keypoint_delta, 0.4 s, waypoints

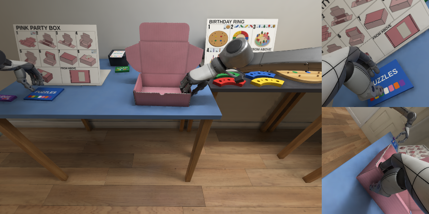R 137 362 500, -12 96 26, -99 -8 -15, 8, tips 19 50 133, 25 76 135, 7 73 134, -11 71 131. L -580 346 539, 0 100 2, 0 2 -100, 32, tips 15 -27 135, 25 -75 135, 6 -75 135, -12 -75 131. Base. Head 0 41. Camera 1209, 0 66 75, 100 0 0

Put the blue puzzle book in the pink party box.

R497472494531502504467496495t496476501i500513500m500513501r500513500 L498494503490501469517498533t497518500i500483500m500482500r500482500 B500500500
